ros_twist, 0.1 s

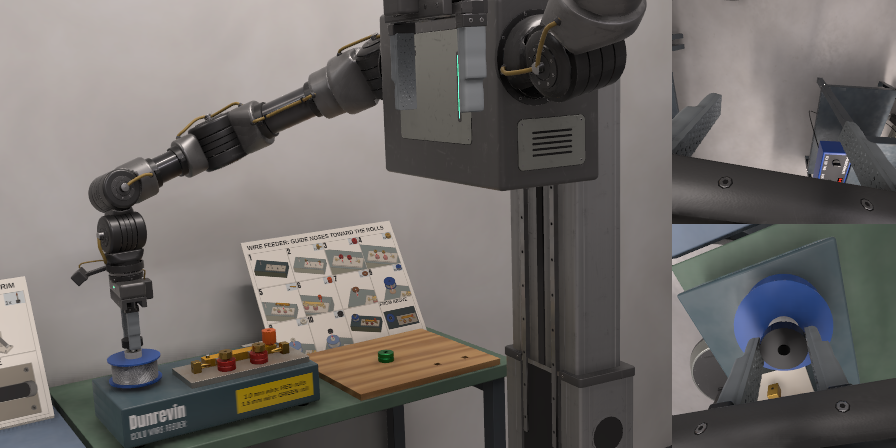R 545 -454 931, 0 0 -100, 1 -100 0, 39. L 411 482 1386, 0 0 -100, 0 100 0, 110. Base. Camera 849 1226 1417, -40 -90 -17, -91 41 -5

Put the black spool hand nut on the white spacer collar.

right_twist: {linear: {x: -0.003, y: -0.002, z: -0.001}, angular: {x: 0.00, y: 0.00, z: -2.07}}
right_gripper: {position: 0.001}
left_twist: {linear: {x: 0.000, y: 0.000, z: 0.000}, angular: {x: 0.00, y: 0.00, z: 0.00}}
left_gripper: {position: 0.110}
cmd_vel: {linear: {x: 0.000, y: 0.000}, angular: {z: 0.00}}
